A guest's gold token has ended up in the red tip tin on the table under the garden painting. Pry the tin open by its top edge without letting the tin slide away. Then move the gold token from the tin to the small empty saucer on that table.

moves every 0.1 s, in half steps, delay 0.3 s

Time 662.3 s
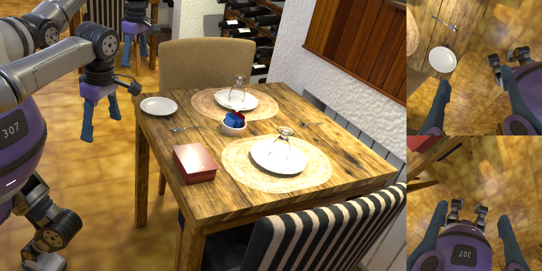C533 R450620428500600500463500407100e405578363 L455610517500600500463500407100e413560584

hold
R500504500 L500504500
R500518500e500518500 L500518500e500518500
R500534500e500534500 L500534500e500534500
R500546500e500544500 L500544500e500542500
R500548500e501544498 L500548500e502544501
R500546500e501542498 L500546500e502542501
R500540500e500538500 L500540500e500538500
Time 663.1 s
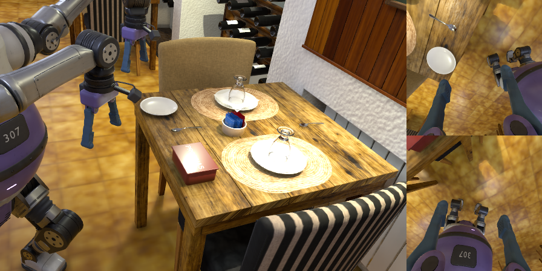C533 R450626428500600500463500407100e405583363 L455616517500600500463500407100e413564585

R500536500e500538500 L500536500e500538500
R500536500e500538500 L500536500e500538500
R500536500e500538500 L500536500e500538500
R500530500e499534502 L500530500e498534499
R500514500e499520502 L500514500e496522498
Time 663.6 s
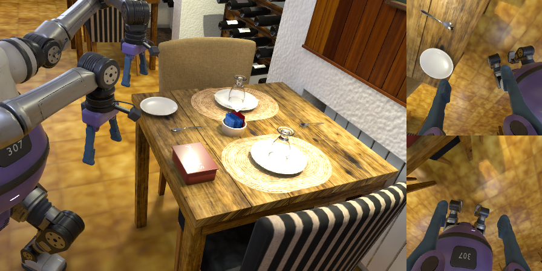C533 R450639428500600500463500407100e405596362 L455629517500600500463500407100e413577585

hold
hold
hold
hold
hold
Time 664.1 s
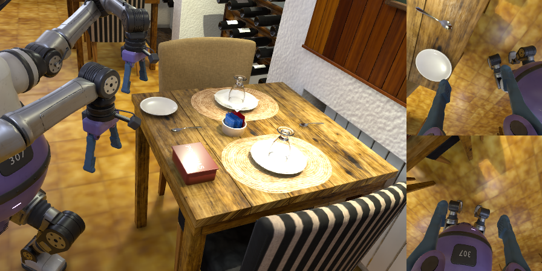C533 R450642428500600500463500407100e405601363 L455633517500600500463500407100e413582584

hold
L500502504
L502502510498498499500
L505504513499496497500e492510509
L506506518499496497500e489510510
L507506520497496497500e487520516
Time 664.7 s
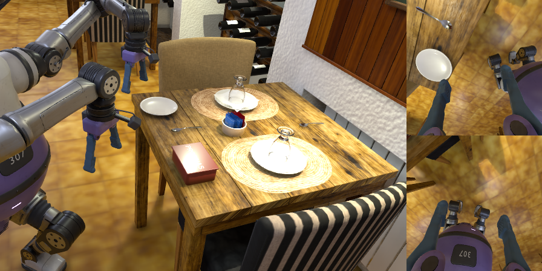C533 R450643428500600500463500407100e405601363 L455633517500600500463500407100e413583585

L507508525496496498500e488528519
L507512525496496498500e488532519
L509514525497496497500e488534517
L508516523497496497500e490538518
L509520519494498498500e496544515
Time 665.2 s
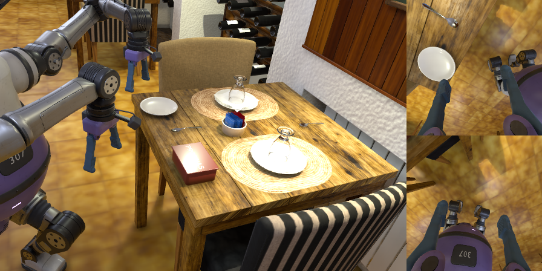C533 R450643428500600500463500407100e405601363 L457635523502600497467498406100e410588589

L509524515494500498500e502550512
L509526508497502497500e504552511
L510528502497504497500e511552505
L513528495497506497500e516552503
L514526487497510497500e528552495
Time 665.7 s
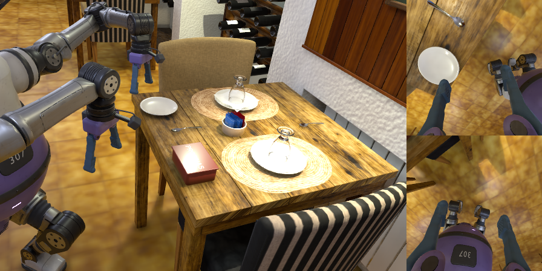C533 R450643428500600500463500407100e405601363 L460641528506600492468494405100e408603594

L513524480499512497500e533550490
L516522472501512494500e537546485
Re499498502 L517518466503516493500e541538481
L517512461503518493500e545528476
L519506456507520490500e551522472
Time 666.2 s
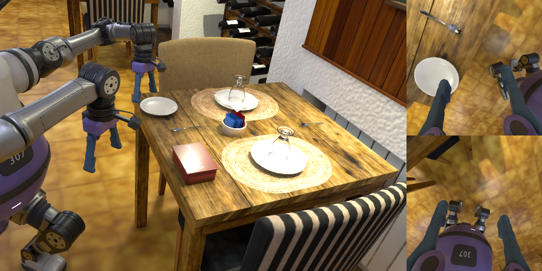C533 R450643428500600500463500407100e405601363 L463647525508599489460493408100e413615593

L516504457509518489500e551512467
L516500457509518489500e545502471
L517494460510518487500e545496465
L517490461513518486500e541488470
L515488465513518486500e538482468
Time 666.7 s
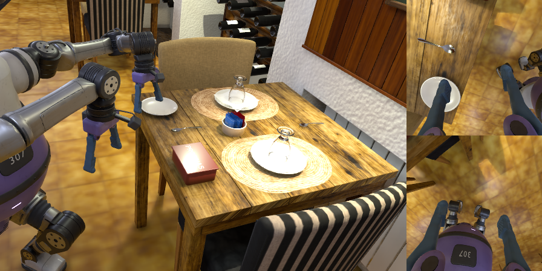C533 R450643428500600500463500407100e405601363 L468650514515599493445503416100e426622586

L513486469513516486500e535480469
Re500502500 L514484473513514484500e530478471
L513482475513512486500e525474472
L511484479512510488500e522476475
L509486484512508488500e518480479
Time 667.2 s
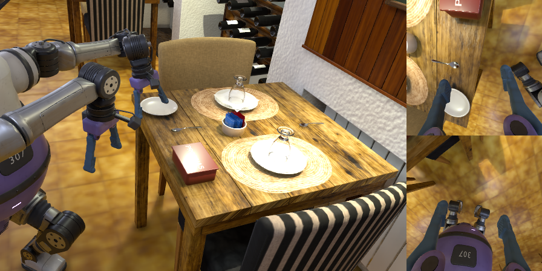C533 R450643428500600500463500407100e405601363 L473647504528596502434521428100e438619577

L507486488509506489500e512476483
L507488490508504492500e509480489
L506490492505504493500e507486490
L504494495504502495500
hold
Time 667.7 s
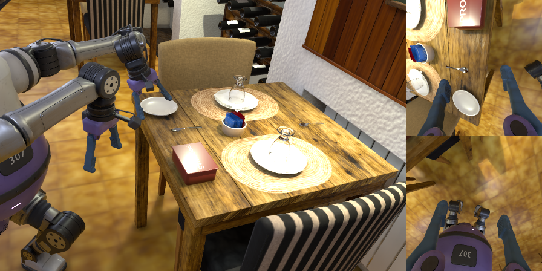C533 R450643428500600500463500407100e405601363 L476642499539592510431536437100e443612571

hold
hold
R524506499513504495489 L503502497502506496486
R548514499527508488479 L508504492503512493473
R557516498532510487500 L511504490504512491500
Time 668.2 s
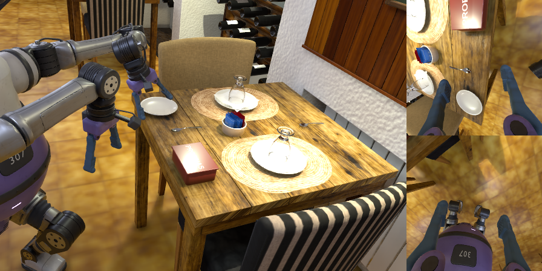C533 R450643428500600500463500407100e405601363 L476641498541590512432539439100e444610569

R556514500532510487468 L511504490504512491467
R554514501532510486500 L510506491506512492500
R555514500532512486490 L510506491507512490486
R557514498532512486500 L511504490505512489500
R556514500530510485489 L510504491504510491485
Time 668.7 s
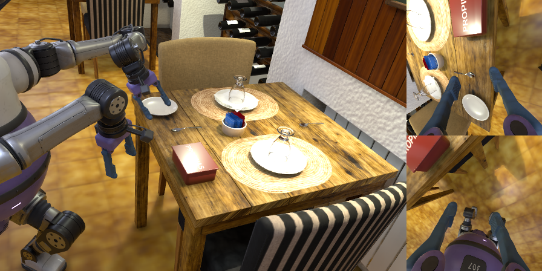C533 R463646428511596524457527414068e404608358 L479642496549587510429546447059e445611568

R555514500530510485500 L510504491504510491500
R555512498532510486489 L510506491504512491485
R555512498532510487500 L509506493506512492500
R555512500532510487489 L509506493506512492488
R555512500532510486500 L509506493504512491500
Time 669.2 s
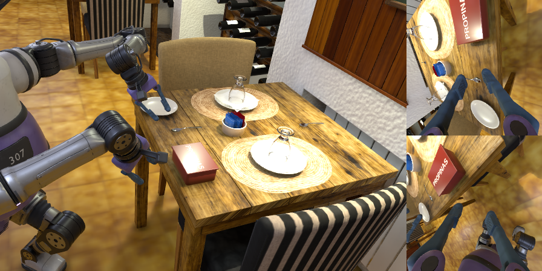C533 R480650428528580552455559433038e401623353 L482644493558581508428556459020e446612568

R555512498530512485489 L511508494504510491494
R555512498530512485500 L516516494503508493500
R555510500532510486491 L518524493502506496500
R554512501532510487500 L521534496
R552516505530510487495 L524540499
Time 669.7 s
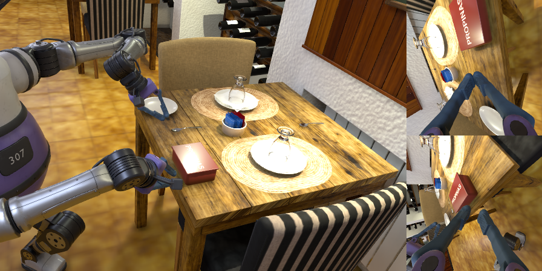C533 R495653427542560568458579456016e401634354 L485646491565576506429563468000e446613568

R554526517524508489500 L523542501
R555536528517506492500 L523540501
R552548546509504495500 L523542501
R544554554 L523540503
R525534537 L512524503
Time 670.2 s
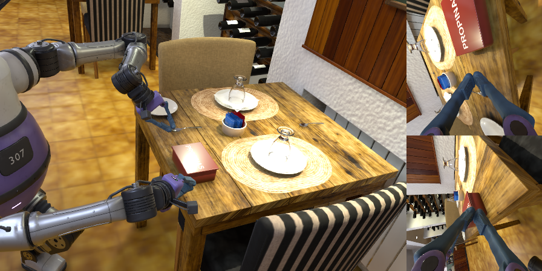C533 R510659429552535578465592483000e403646365 L491656491566575505429564470000e446617568

R507510514 L504506502
hold
hold
R494504513 L506506487e510494487
R490510524 L510510472
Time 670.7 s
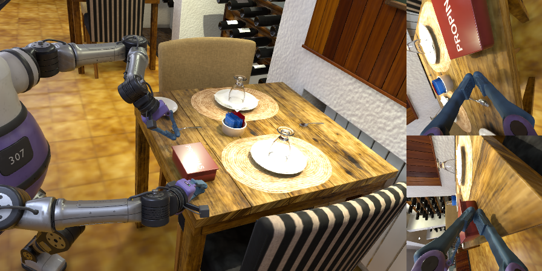C533 R517668438554532578466593485000e408646383 L495663491566575505429564470000e446620568

R488514528500502500500 L512512466
R486514527 L511514470500502500500
R489508519 L508508477
R494502515 L507502483
R495500511 L506500485
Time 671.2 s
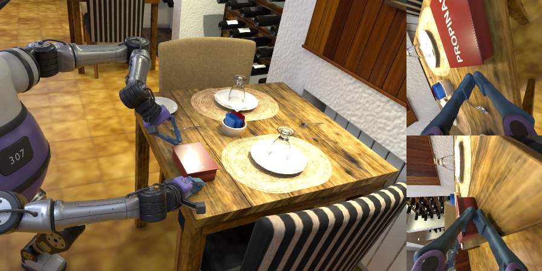C533 R515670444555532577466593485000e407650382 L497665485566575505429564470000e450620561

R494500513500498500507 L504500485
L504500486
hold
hold
R494500519500498500509
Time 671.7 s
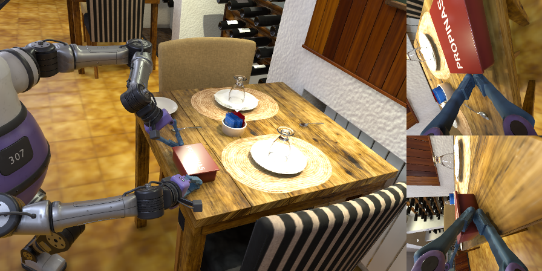C533 R514670444556532577466593486010e406651381 L498666482566575506429564470000e452620559

R493498517
R492496518501496503510
R492492518
R490496518501496503510
R491492516
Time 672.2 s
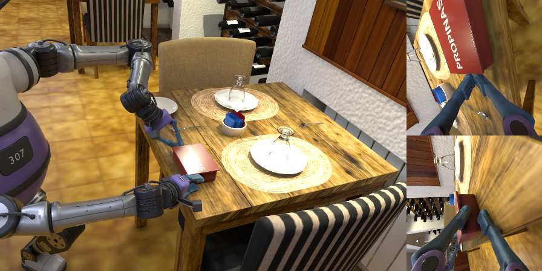C533 R514670444556532576466593486020e406651380 L498666482566575506429564470000e452620559

R491496516
R493492517
R493490517
R495490517
hold
